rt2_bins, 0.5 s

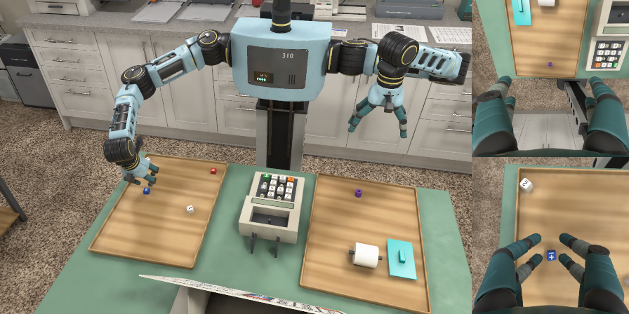R 447 -377 58, -42 -3 -91, -7 100 0, 26, tips 19 -21 131, 19 21 131, -19 21 131, -19 -21 131. L 357 313 300, 0 0 -100, 0 -100 0, 112, tips 19 66 131, 19 -66 131, -19 -66 131, -19 66 131. Base. Camera 1225 159 909, -73 -20 -66, -24 97 -4

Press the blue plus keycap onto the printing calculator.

0 128 128 123 128 128 128 197 128 128 128 128 128 128 128 128 128 128 128 128 128 128 128 128 128 128 0 128 128 128 128 128 128 128 128 128 128 128 128 128 128 128
